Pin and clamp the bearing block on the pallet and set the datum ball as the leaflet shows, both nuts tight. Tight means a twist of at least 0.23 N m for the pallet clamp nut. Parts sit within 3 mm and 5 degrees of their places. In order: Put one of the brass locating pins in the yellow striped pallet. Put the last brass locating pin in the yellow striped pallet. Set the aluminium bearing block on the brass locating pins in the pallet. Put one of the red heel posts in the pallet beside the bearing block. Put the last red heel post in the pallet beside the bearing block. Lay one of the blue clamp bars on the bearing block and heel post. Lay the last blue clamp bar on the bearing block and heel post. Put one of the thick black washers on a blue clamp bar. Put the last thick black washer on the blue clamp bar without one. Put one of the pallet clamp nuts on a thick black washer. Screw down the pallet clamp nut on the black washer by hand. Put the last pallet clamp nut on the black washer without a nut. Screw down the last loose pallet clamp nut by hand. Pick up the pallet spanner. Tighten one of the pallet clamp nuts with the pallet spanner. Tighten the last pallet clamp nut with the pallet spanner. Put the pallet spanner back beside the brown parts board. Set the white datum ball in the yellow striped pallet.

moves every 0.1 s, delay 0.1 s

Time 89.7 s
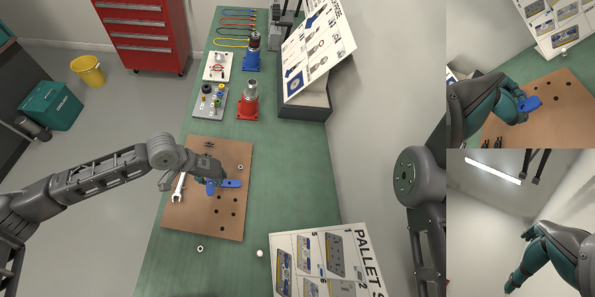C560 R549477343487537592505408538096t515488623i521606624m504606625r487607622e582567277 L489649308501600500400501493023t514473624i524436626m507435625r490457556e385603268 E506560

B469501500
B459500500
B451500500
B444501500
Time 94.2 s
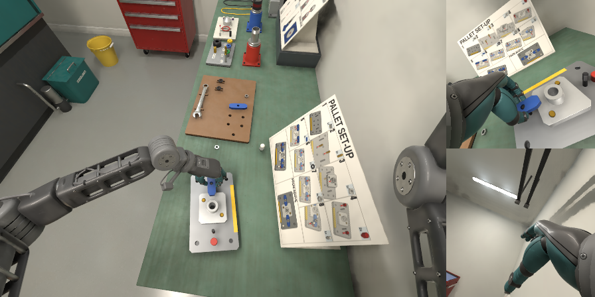C560 R549477343487538592505408538096t515488623i521606624m504606625r487607622e582567278 L489656310505600495401505488023t515473624i524436626m507435625r490457556e386607267 E506560

L500505501
L500505501
L500505501
L500505500
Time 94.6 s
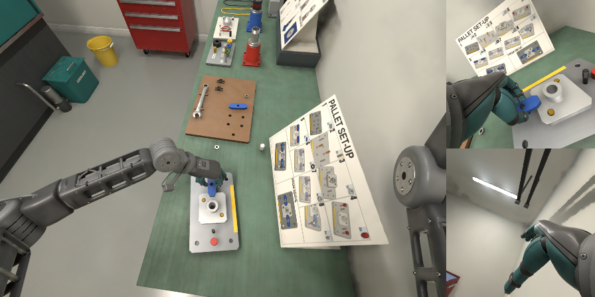C560 R549477343487538592505408538096t515488623i521606624m504606625r487607622e582567278 L489659310505600495401504488023t515473624i524436626m507435625r490457556e386607266 E506560

hold
Lt503483496i499510497m499507498
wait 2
L500501500t501492498i499505499m500503499
Lt499500500i499500500m501500500
Lt500502500i500498500m500498500
Lt500504500i500496500m500496500
Lt500508500i500488499m500491500r500501502
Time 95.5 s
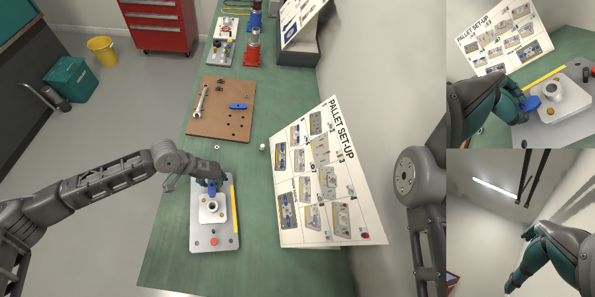C560 R549477343487538592505408538096t515488623i521606624m504606625r487607622e582567278 L489660310505600495401504488027t515475625i524434627m507433625r490457556e386608266 E506560

Li500490499r500501505
Lt500503500i500495499m500496500r500501505
Lr500501506
L500497500i500501500r500501505
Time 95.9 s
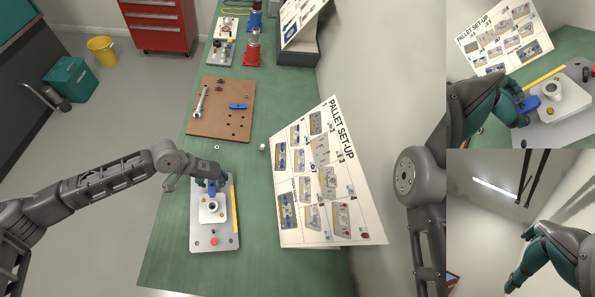C560 R549477343487538592505408538096t515488623i521606624m504606625r487607622e582567278 L489660310505600495401504488042t515482625i524424625m507425625r490459561e386608266 E506560

L500492500r500501504
L500486502i500501500
L501481503500498500500
L503479509500494500500
